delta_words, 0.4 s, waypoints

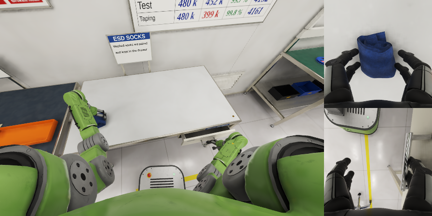R 398 877 183, -17 98 -3, -21 -1 98, 126, tips 18 -71 147, 18 73 146, -18 74 145, -18 -71 147. L -480 718 374, 0 100 0, -95 0 -30, 91, tips 18 54 146, 18 -53 147, -18 -53 147, -18 51 147. Base. Camera 1551, 0 83 55, 100 0 0

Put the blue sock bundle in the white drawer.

R right 14 near 69 tipaway 0 close 2t500500500i500496502m500493502r500500500 L down 13 tipaway 0 close 27t500489500i500518500m500518500r500481500 B500500500
